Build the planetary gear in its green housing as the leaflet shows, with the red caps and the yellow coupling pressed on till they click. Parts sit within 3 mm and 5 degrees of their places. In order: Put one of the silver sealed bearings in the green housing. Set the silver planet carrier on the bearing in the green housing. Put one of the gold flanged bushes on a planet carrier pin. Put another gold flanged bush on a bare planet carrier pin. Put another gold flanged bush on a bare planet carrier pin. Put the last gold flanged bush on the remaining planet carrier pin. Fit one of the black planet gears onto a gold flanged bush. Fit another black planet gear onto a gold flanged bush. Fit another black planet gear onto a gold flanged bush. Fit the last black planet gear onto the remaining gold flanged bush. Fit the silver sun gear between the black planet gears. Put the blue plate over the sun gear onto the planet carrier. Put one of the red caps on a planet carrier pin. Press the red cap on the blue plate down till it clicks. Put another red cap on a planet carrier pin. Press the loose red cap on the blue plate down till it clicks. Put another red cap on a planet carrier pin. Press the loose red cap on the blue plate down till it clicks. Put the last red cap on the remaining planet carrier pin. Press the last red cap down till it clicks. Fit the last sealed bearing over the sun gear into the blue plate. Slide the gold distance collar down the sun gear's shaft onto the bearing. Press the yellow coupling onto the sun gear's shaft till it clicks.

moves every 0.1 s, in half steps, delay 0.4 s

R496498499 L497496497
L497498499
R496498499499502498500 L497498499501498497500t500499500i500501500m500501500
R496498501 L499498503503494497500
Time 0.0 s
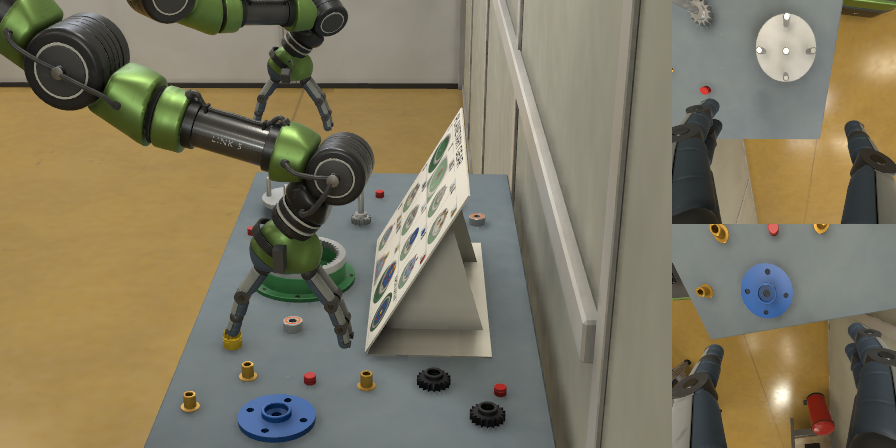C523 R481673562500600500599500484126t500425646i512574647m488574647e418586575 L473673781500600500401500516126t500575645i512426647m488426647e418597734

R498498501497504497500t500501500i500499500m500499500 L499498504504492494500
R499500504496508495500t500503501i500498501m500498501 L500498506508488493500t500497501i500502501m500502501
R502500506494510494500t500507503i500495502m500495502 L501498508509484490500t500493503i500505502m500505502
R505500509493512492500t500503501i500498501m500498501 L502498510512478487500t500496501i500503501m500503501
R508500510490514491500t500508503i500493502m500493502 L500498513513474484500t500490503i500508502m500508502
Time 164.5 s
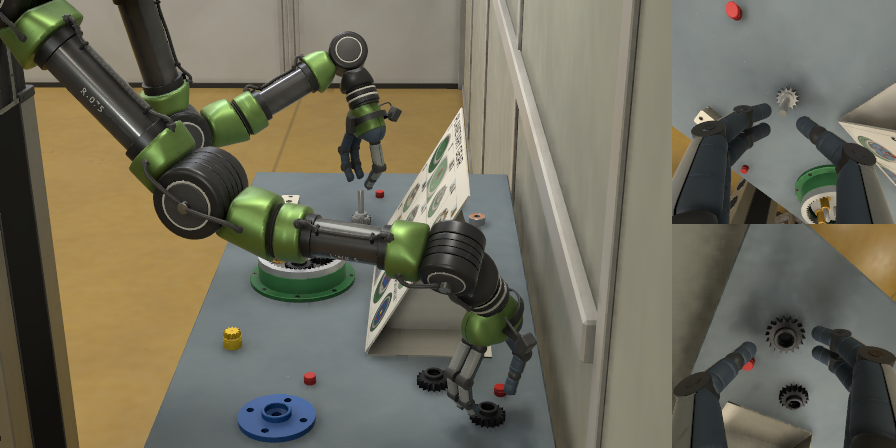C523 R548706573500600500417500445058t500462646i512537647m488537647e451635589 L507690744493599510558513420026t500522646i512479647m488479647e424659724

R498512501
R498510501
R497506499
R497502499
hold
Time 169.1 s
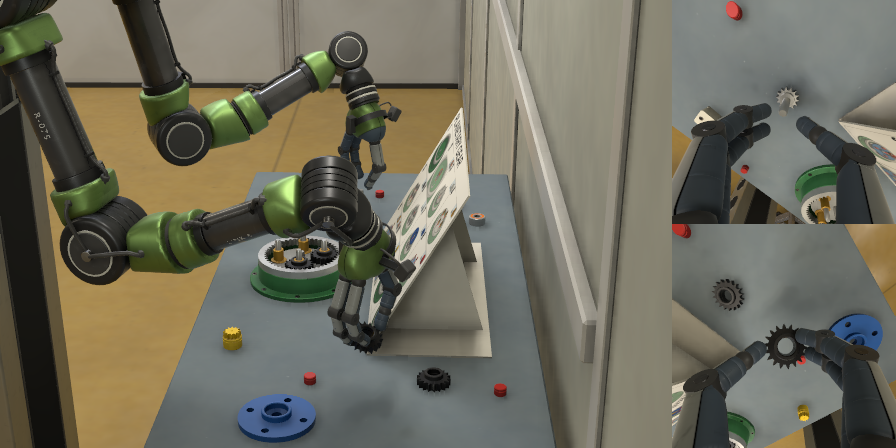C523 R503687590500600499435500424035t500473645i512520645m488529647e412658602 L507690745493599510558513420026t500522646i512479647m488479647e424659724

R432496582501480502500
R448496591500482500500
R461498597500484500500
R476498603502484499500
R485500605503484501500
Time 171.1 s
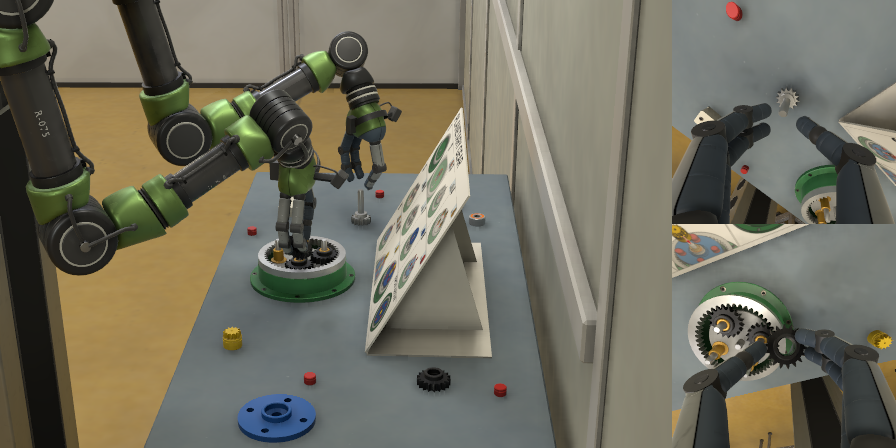C523 R481687667500600499473499404034t500473645i512520645m488529647e402660615 L507690745493599510558513420026t500522646i512479647m488479647e424659724

R495498555502492499500
R497498546502494499500
R498496541502494499500
R499500539
R498500537500494500500
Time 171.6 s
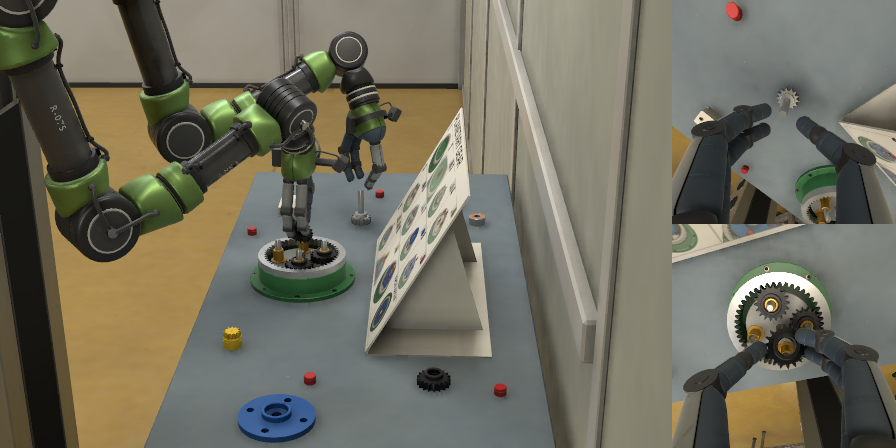C523 R480687685500600499480499402034t500473645i512520645m488529647e409658622 L507690745493599510558512420026t500522646i512479647m488479647e424659724

R497506533
R497510527500496500500
R496516518
R497516510502498499500
R496512501t500508499m500486496
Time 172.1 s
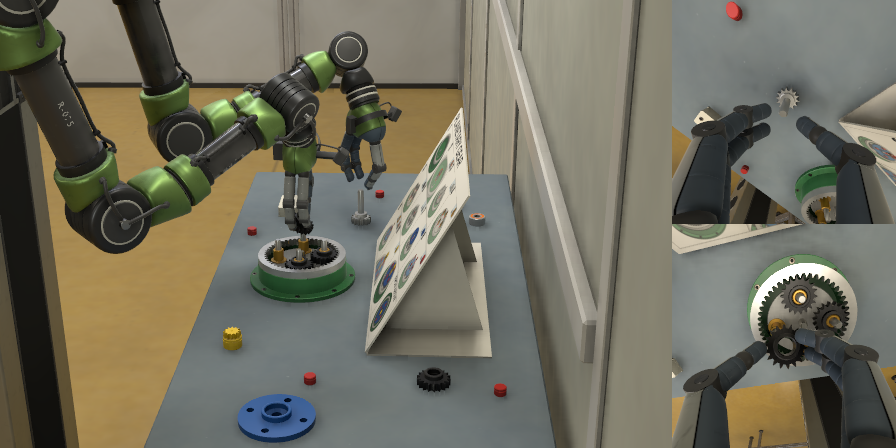C523 R481687693500600499484499401034t500473645i512520645m488529647e412657626 L507690745493599510558512420026t500522646i512479647m488479647e424659724

R497508499
hold
hold
hold
hold
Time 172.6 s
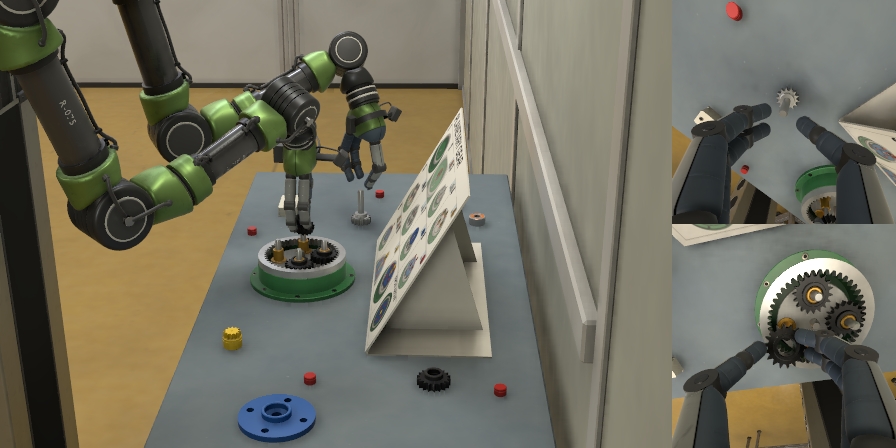C523 R480690696500600500485500401034t500472645i512519644m488528647e412657627 L507690745493599510558512420026t500522646i512479647m488479647e424659724

R495498498499502498500
R495498498498502494500
R493498498498502488500
R493498498496502482500
R493500498494504479500
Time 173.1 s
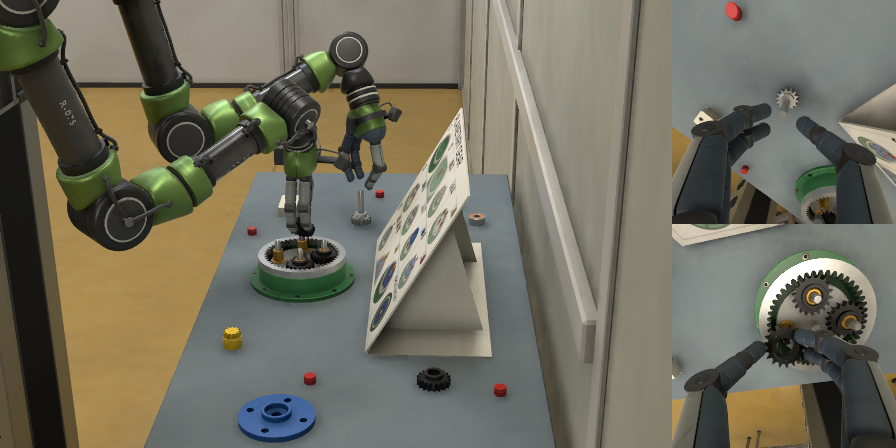C523 R481691696500600500485500401034t500472646i512519644m488528646e412657627 L508690745493599510558512420026t500522646i512479647m488479647e424659724

R493500498494504477500t500510498
R493500498494506477500t500508498i500496500m500495500
R493500498493504475500t500507498i500496500m500497501
R493500498493504475500t500498502i500502502m500503503
R493500498491504476500t500499502i500500502m500500502
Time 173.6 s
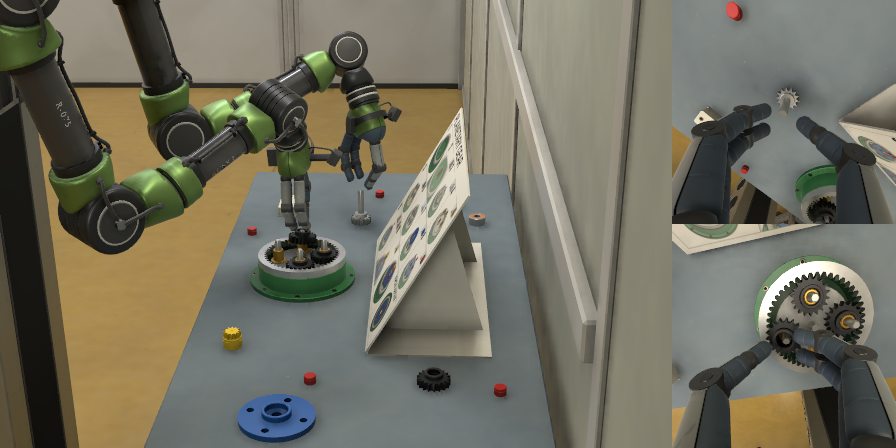C523 R480691695509600497483499401021t500479644i512518644m488518644e409657626 L507690745493599510558512420026t500522646i512479647m488479647e424659724

R493500498493506475500t500499503i500499502m500499502
R493500498494504477500t500502501i500497501m500497501
R493502498494504479500t500504500i500496500m500496500
R495504498496502482500t500505500i500495500m500495500
R496508499496502489500t500505500i500495500m500495500
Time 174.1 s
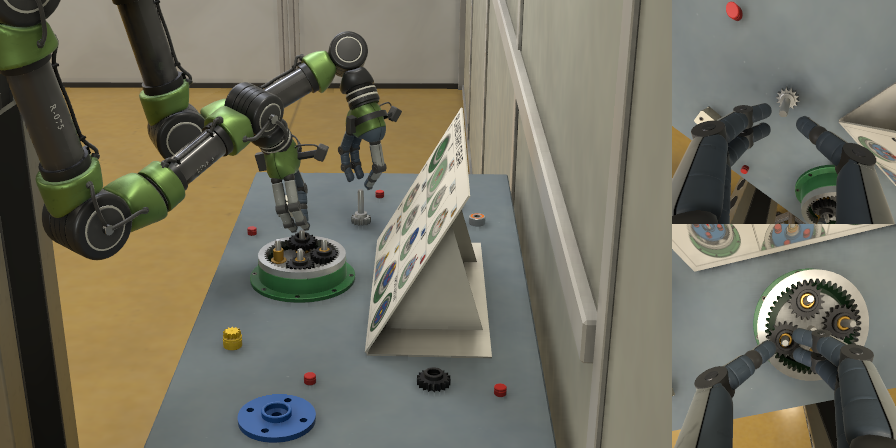C523 R480691695527596491479496402016t500483645i512517646m488516646e403659623 L507690745493599510558512420026t500522646i512479647m488479647e424659724

R497512499497502492500t500504500i500495500m500495500
R497516499t500505500i500495500m500495500
R497514497t500505500i500495500m500495500
R497510497t500505500i500495500m500495500
Rt500502499i500498499m500497499
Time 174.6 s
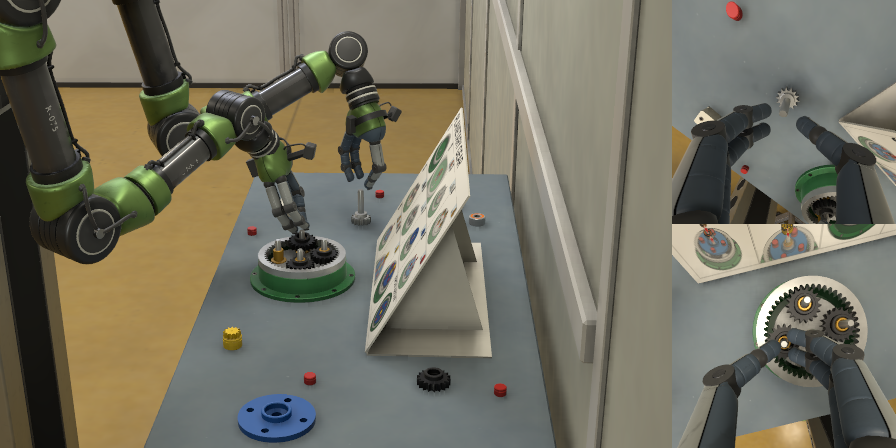C523 R479692695537592487477495403004t500489645i512511647m488510647e400660621 L507690745493599510558512420026t500522646i512479647m488479647e424659724

Rt500504497i500498498m500496498
hold
Rt500506498i500497499m500494498
hold
R497502497t500504499i500499500m500494499
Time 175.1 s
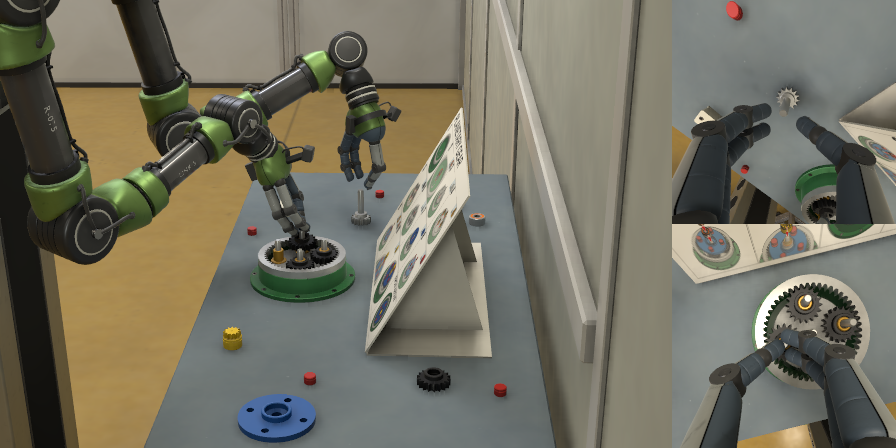C523 R479693695538592486477495403000t500492645i512505645m488508646e400660621 L507690745493599510558512420026t500522646i512479647m488479647e424659724

R499494496t500500499i500502501m500498500
R498480494t500492500i500510501m500506500
R499464492t500490501i500511501m500509500
R499456485503500501500
R499458473t500493500i500508500m500508500
R499470462501500504500t500494500i500507500m500506500
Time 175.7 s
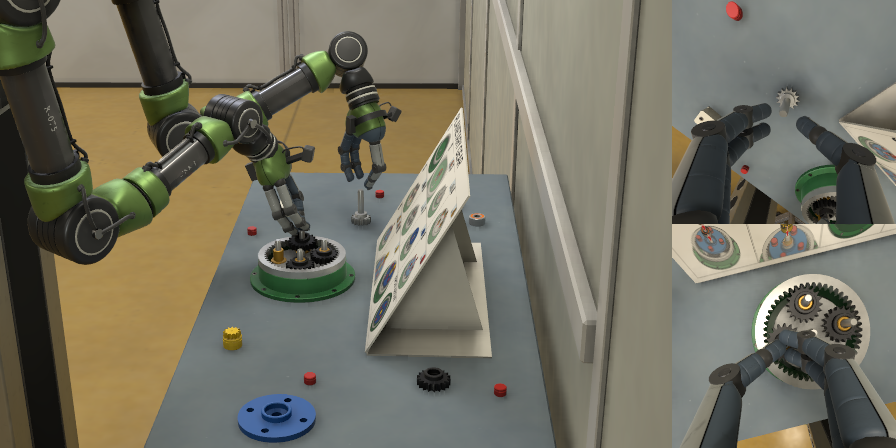C523 R479693695537592486477495403000t500493645i512505646m488506647e400660621 L507690745493599510558512420026t500522646i512479647m488479647e424659724

R501482451502500506500i500505500
R503490444503500508500t500496500i500504500m500504500
R504496435503500508500t500498500
R503498427503500508500t500497500i500503500m500503500
R503500416501500508500t500498500
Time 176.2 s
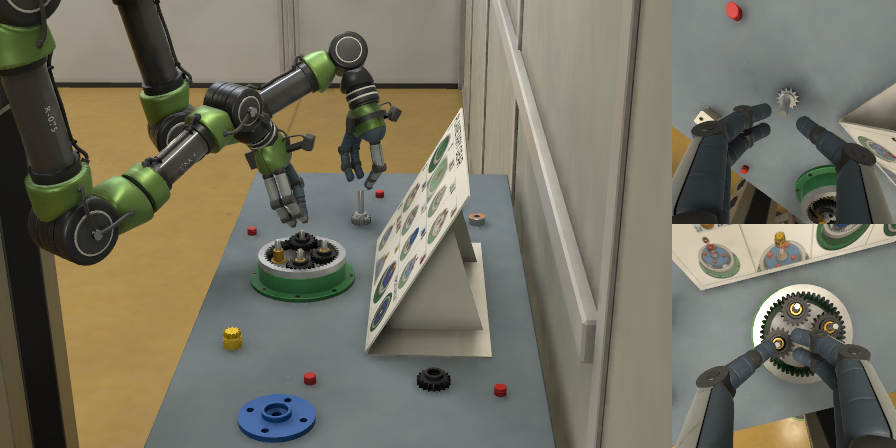C523 R479686691536592487477496403020t500481645i512518646m488518646e399660619 L507690745493599510558512420026t500522646i512479647m488479647e424659724

R505500402502500510500t500497500i500504500m500503500
R506502387502500512500m500503500
R508502376505500513500t500496500i500504500m500504500
R508502369505500515500
R509500367505500515500t500496500i500504500m500504500
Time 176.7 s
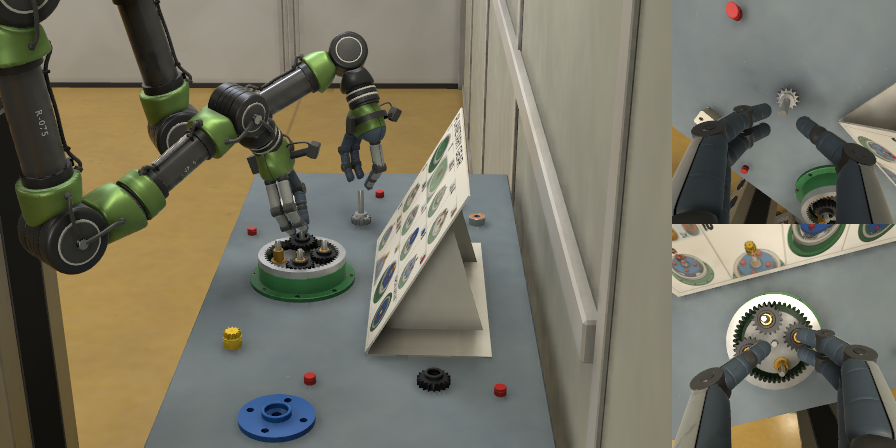C523 R480685679532594489477497403027t500477645i512522646m488522647e396661615 L507690745493599510558512420026t500522646i512479647m488479647e424659724

R510502369503500514500
R510502369503500514500t500496500i500504500m500504500
R508502369503500514500
R508500369504500516500t500496500i500504500m500504500
R507502368504500516500
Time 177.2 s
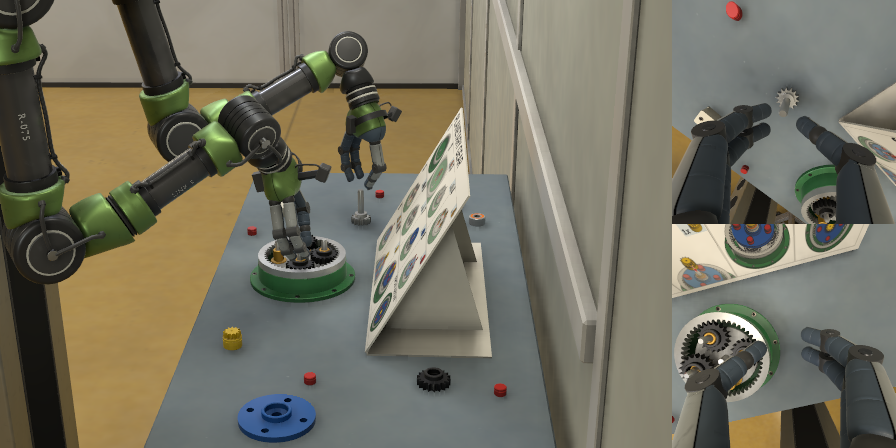C523 R482686656523597492478498403037t500472645i512526646m488526647e391661610 L507690745493599510558512420026t500522646i512479647m488479647e424659724

R508502369504500516500t500496500i500504500m500504500
R509502373503500514500
R516500379502500512500t500496500i500504500m500504500
R526500384502500512500
R543498395502500512500t500497500i500503500m500503500
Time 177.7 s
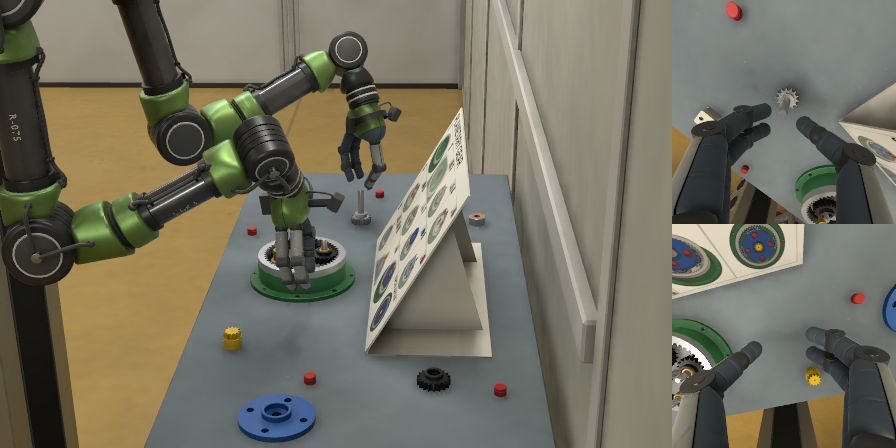C523 R484687627512599496478499402047t500467645i512532646m488531647e392661609 L507690745493599510558512420026t500522646i512479647m488479647e424659724

R560498408502500512500
R577500425i500502500m500502500
R593502445500500506500t500499500
R601502463
R605504479501502502500
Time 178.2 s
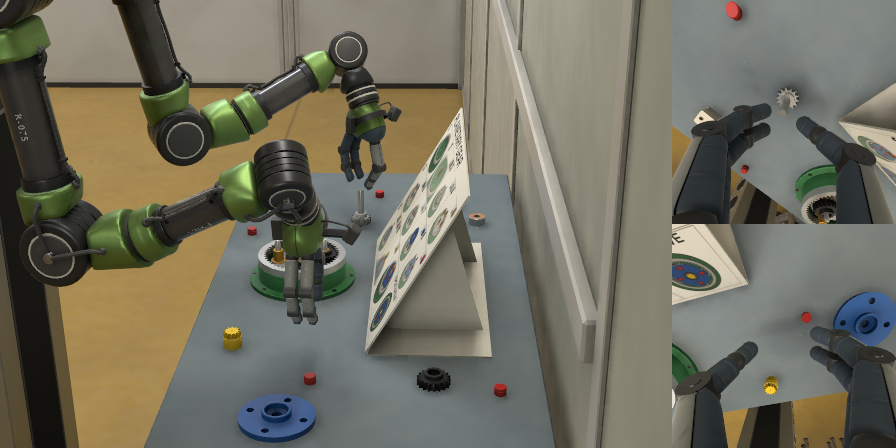C523 R487687606505600499478500402055t500463645i512536646m488535647e401660607 L507690745493599510558512420026t500522646i512479647m488479647e424659724

R600504489
R592504496
R582504498499500498500
R574504499
R566508499
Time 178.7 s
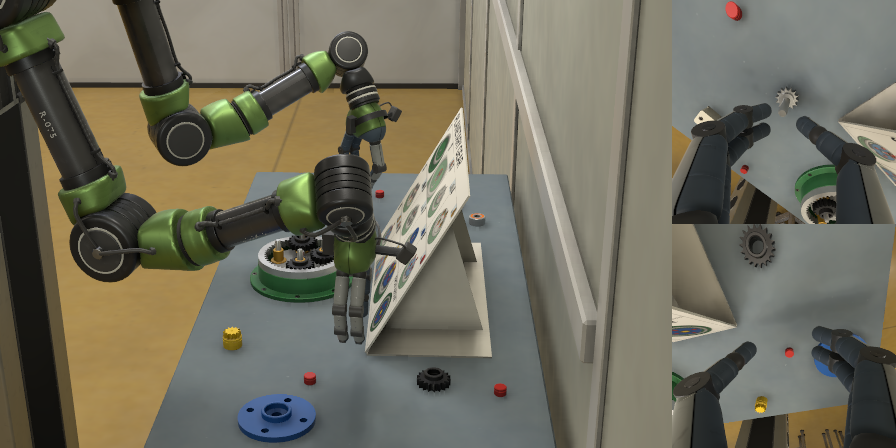C523 R507688595499600500478500402058t500462645i512537646m488537647e425654599 L507690744493599510558513420026t500522646i512479647m488479647e424659724

R562512501
R552524502
R542536504
R527544505
R515544505
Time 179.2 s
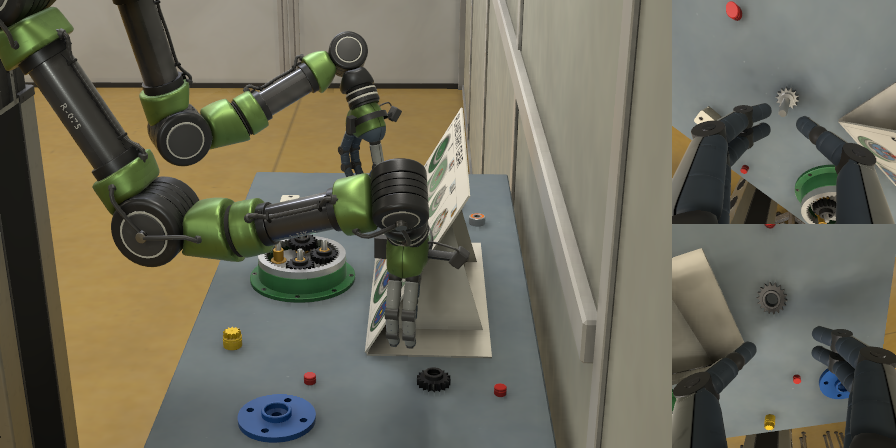C523 R523689594499600500478500402058t500462645i512537646m488537647e438647597 L507690745493599510558513420026t500522646i512479647m488479647e424659724

R504538505
R499530504
R497520503
hold
hold
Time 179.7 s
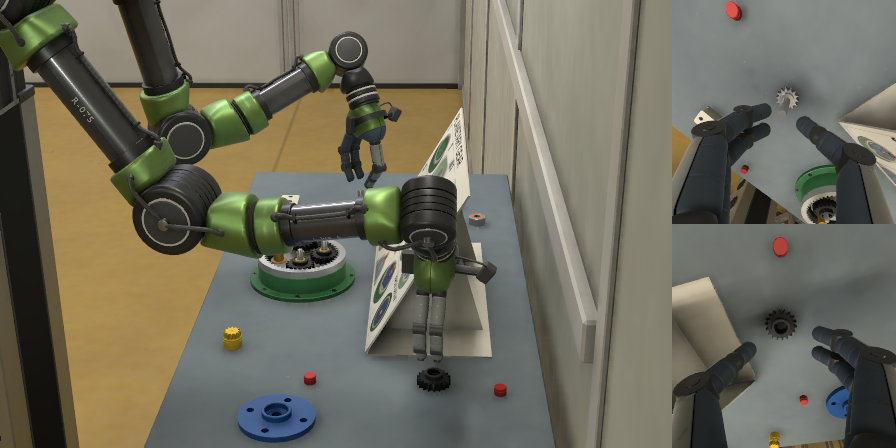C523 R531697595499600500478500402058t500462645i512537646m488537647e442644597 L507690745493599510558513420026t500522646i512479647m488479647e424659724

hold
hold
R497506499
R497516499
R498524501
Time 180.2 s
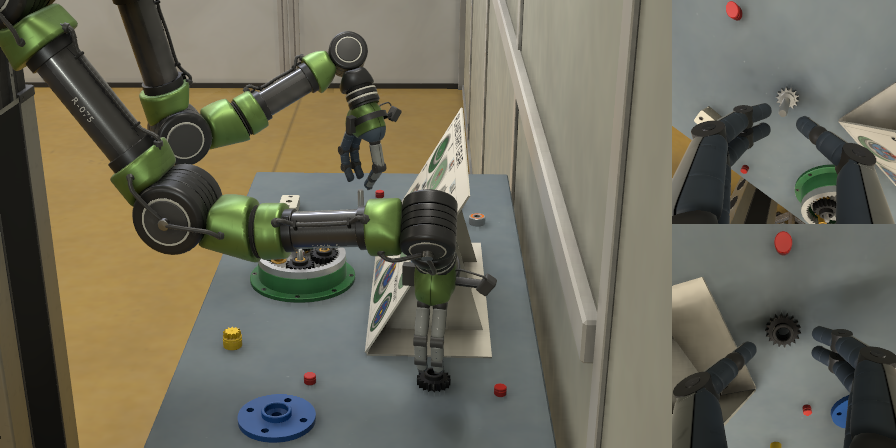C523 R531700596500600500478500402058t500462645i512537646m488537647e442644597 L507690745493599510558513420026t500522646i512479647m488479647e424659724

R499528503
R499528503
R499528503
R498524501
R498520501
R497516499
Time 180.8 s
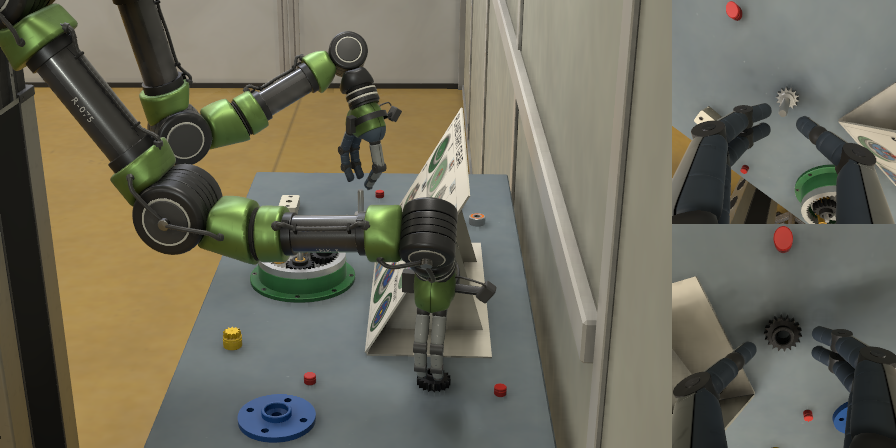C523 R531703596500600500478500402058t500462645i512537646m488537647e442644597 L507690745493599510558512420026t500522646i512479647m488479647e424659724

R497514499
R497512499
R498512501
hold
hold
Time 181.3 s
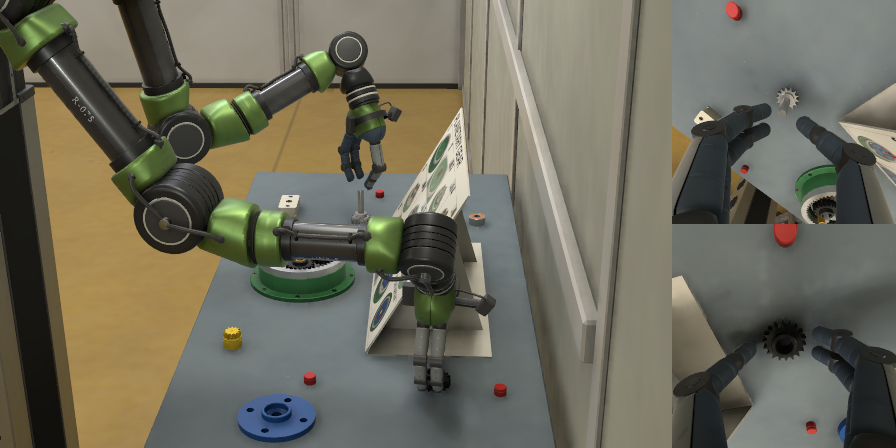C523 R531708596500600500478500402058t500462645i512537646m488537647e442644597 L507690745493599510558512420026t500522646i512479647m488479647e424659724

hold
Rt500504500i500496500m500496500
Rt500505500i500495500m500495500
hold
Rt500505500i500495500m500495500
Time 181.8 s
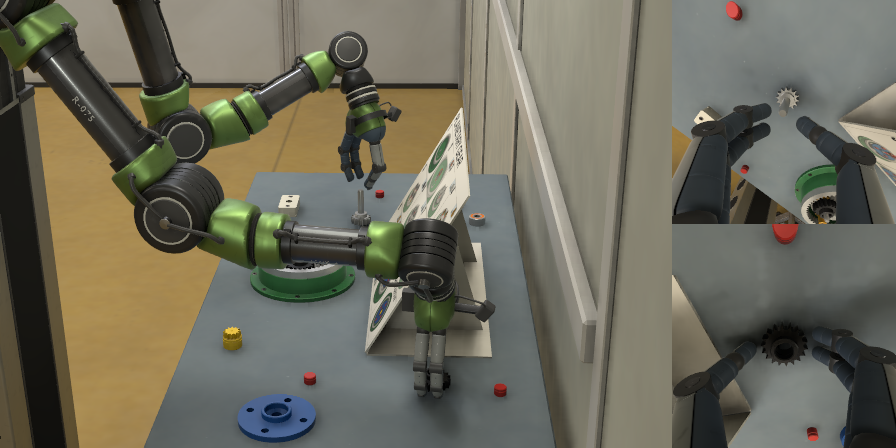C523 R531710596500600500478499402058t500462645i512537646m488537646e443644597 L507690745493599510558512420026t500522646i512479647m488479647e424659724

Rt500505500i500495500m500495500
Rt500505500i500495500
Rt500505500i500495500m500495500
Rt500505500i500495500m500495500
Rt500505500i500501500m500495500
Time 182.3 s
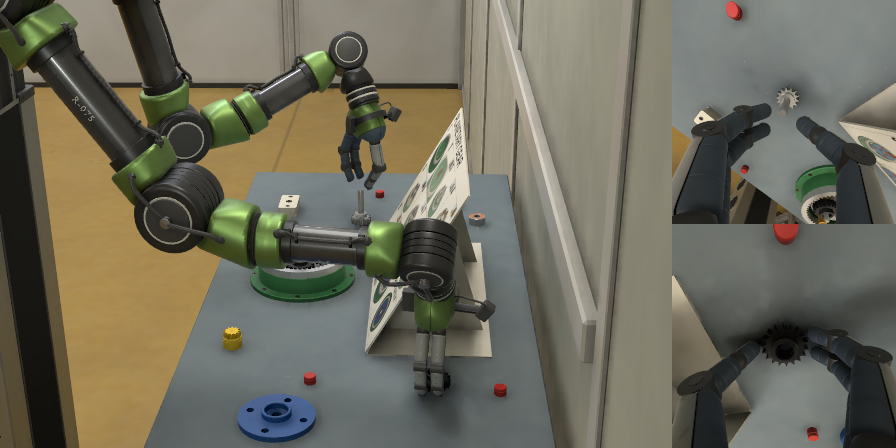C523 R531710596500600500478500402050t500466646i512531646m488535647e443644597 L507690745493599510558512420026t500522646i512479647m488479647e424659724

R497500499t500501500i500501500m500495500
R497494499m500495500
R497488497t500502500i500498500m500499500
R497484497t500507498i500495499m500497499
R497480499t500511497i500492498m500494498
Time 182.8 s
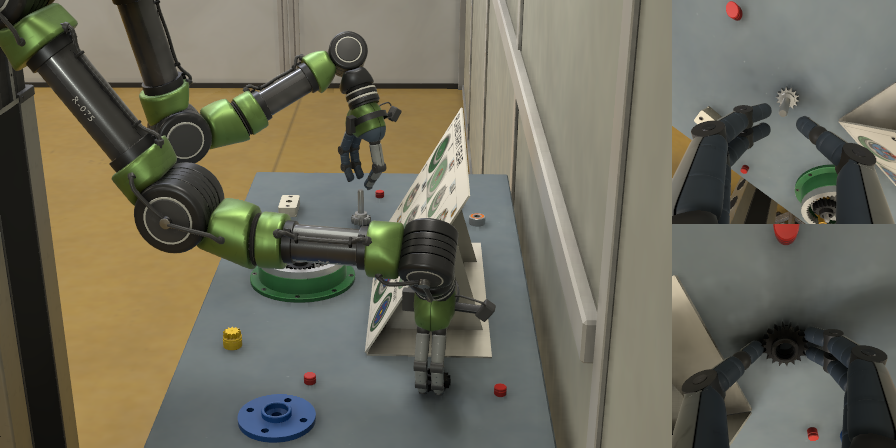C523 R531710596500600500478500402043t500470646i512530647m488530647e443644597 L507690745493599510558512420026t500522646i512479647m488479647e424659724

R497482499t500511497i500492498m500493498
R497486499t500507499i500494499
Rt500503500i500496500m500496500
Rt500503500i500496500m500496500
Rt500501502i500498502m500498502
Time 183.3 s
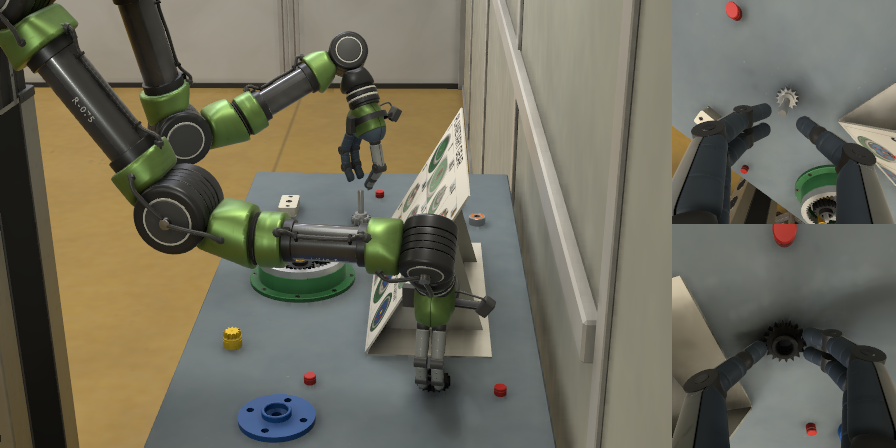C523 R531708596500600500478500402033t500476644i512526646m488526646e442644597 L507690745493599510558513420026t500522646i512479647m488479647e424659724

Ri500498501m500498501
Rt500496502i500497501m500497501
Ri500495500m500495500
hold
Ri500495500m500495500
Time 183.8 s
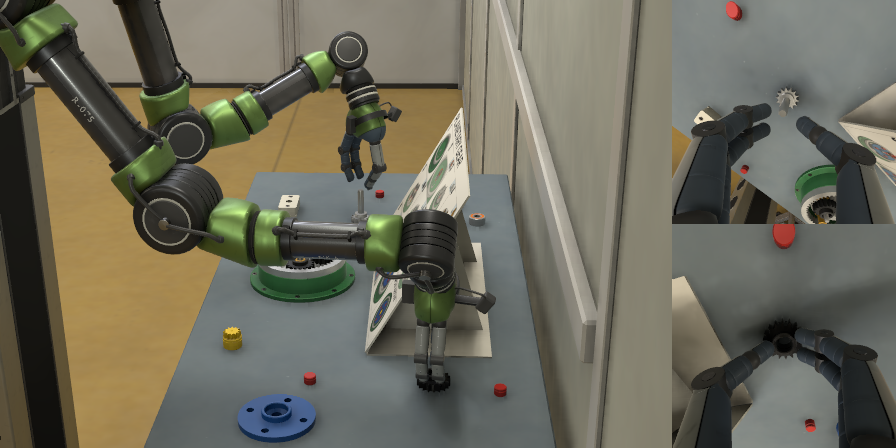C523 R531707596500600500478500402022t500481644i512520646m488521646e442644597 L507690745493599510558513420026t500522646i512479647m488479647e424659724

Ri500501500m500495500
Rt500501500i500499500m500499500
Rt500505499i500497499m500498499
Rt500502499i500500499m500501499
Rt500493500i500510500m500510500
Rt500485500i500519500m500519500
Rt500483500i500520500m500520500
